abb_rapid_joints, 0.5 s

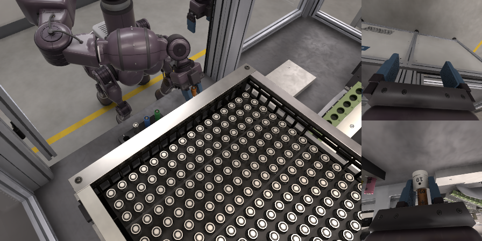R joints 82 51 -65 95 -131 72 -114, 766 -139 77, 50 1 -86, 0 100 1, 31. L joints 71 52 -50 128 74 -103 83, 516 120 110, 0 0 -100, 0 100 0, 94. Torso joints 158. Camera 1160 -542 744, -43 37 -82, 64 77 2
T_ROB_R: MoveAbsJ [82.5,51.1,-64.7,94.9,-131.2,71.7,-114.4], vmax, fine, tool0;
T_ROB_R: g_MoveTo 30.9;
T_ROB_L: MoveAbsJ [70.8,52.2,-49.9,127.5,73.8,-103.4,83.1], vmax, fine, tool0;
T_ROB_L: g_MoveTo 94.0;
Set_torso [157.8];

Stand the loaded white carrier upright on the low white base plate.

T_ROB_R: MoveAbsJ [90.2,36.0,-65.9,70.8,-129.1,68.4,-121.8], vmax, fine, tool0;
T_ROB_R: g_MoveTo 0.0;
